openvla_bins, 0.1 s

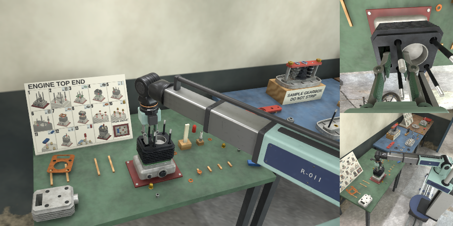R -74 98 1110, 0 85 52, 93 -19 32, 22. Base. Camera 850, 8 -84 -54

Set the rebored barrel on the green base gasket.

128 128 128 128 127 128 0 128 128 128
